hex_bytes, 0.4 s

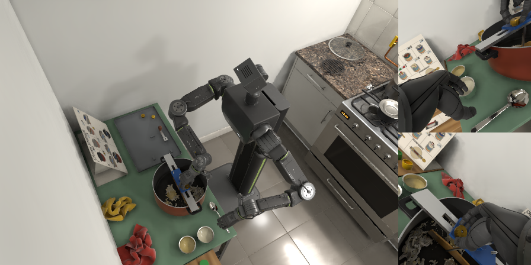R 24 1444 691, 0 100 0, -85 0 -52, 24, tips 12 20 105, 19 56 105, 4 56 106, -9 36 47, -18 35 43. L 221 1497 535, -11 97 21, 88 0 48, 35, tips 13 -15 105, 18 -63 105, 3 -63 105, -10 -64 102, -24 -66 92. Base. Camera 1620, 5 81 59, 100 -6 0

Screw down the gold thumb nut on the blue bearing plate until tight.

8008008008008008008508067AB7FF80585780180D85E7FD8037F58258087DA8368008008008008008008F0800800800800800800800800800800800800800800800800800800
